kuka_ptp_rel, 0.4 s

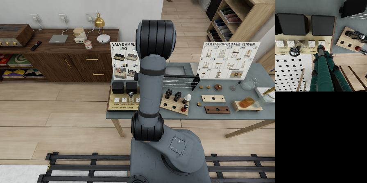R joints -60 63 22 132 -8 30 -54, 413 121 149, 0 -1 -100, 70 -71 0, 27. Torso joints 768. Base. Camera 9 170 827, 53 0 -85, 1 -100 0

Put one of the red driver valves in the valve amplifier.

PTP_REL {A1 -3.66, A2 -3.01, A3 4.63, A4 -2.47, A5 0.48, A6 -2.19, A7 8.57}
GRIP(21.2)
